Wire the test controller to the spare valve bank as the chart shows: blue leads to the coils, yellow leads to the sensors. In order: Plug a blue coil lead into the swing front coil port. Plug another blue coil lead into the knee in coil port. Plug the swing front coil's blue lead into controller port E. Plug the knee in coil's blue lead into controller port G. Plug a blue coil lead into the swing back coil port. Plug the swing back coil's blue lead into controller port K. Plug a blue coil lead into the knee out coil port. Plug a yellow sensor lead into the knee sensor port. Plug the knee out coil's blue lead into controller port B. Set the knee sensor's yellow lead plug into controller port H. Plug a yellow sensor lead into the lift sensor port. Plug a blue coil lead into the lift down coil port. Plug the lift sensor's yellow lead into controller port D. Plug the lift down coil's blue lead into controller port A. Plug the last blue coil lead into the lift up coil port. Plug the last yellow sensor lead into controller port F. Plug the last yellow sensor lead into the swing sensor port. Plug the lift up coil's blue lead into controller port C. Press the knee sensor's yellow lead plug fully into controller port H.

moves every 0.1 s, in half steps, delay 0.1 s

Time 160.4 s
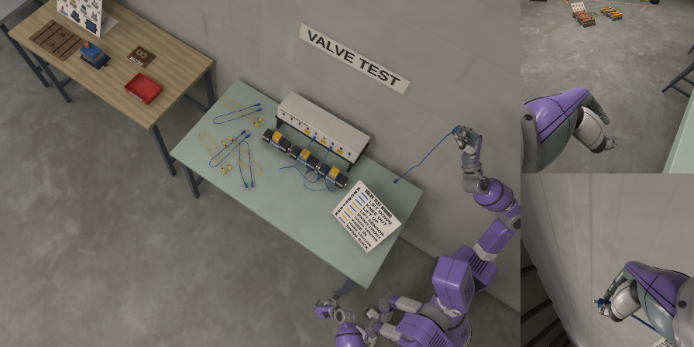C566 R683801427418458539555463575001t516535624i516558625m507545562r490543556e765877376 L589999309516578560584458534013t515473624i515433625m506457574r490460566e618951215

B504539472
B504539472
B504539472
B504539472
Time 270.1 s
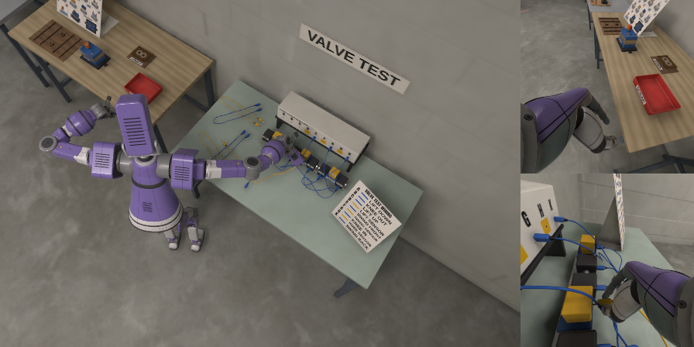C566 R574999506525592530553513416000t511538623i519559625m507545563r490543555e502951459 L313991561557578524577458453013t515473624i515433625m507457574r490460566e253946483

R504500500506460495500t507525489
R502500498506462495500t508526489
R502500500506464497500i505473487
R502500500506472499500
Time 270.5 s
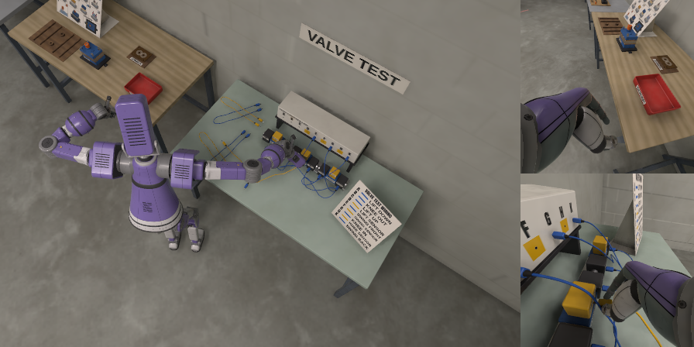C566 R574999506519590538572513432000t511538623i516560625m507545563r490543555e503945453 L313991561557578524577458453013t515473624i515433625m507457574r490460566e253946483

R500500504
R499500508500502500500
R501500514
R502500516500504500500
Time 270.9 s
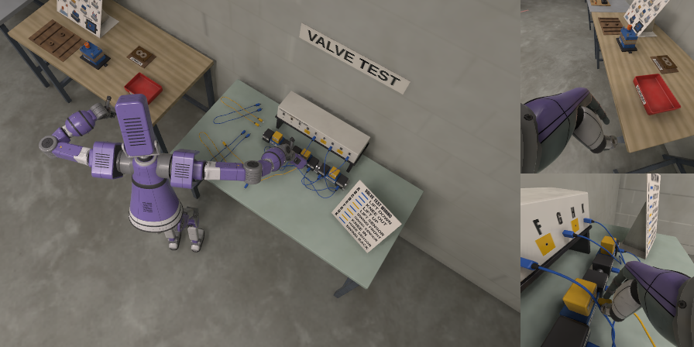C566 R574999506515590542579514441000t513538623i517560625m507545563r490543555e503943450 L313991561557578524577458453013t515473624i515433625m507457574r490460566e253946483

R504500520502502500500
R504502522502502500500
R504502522
R504502522
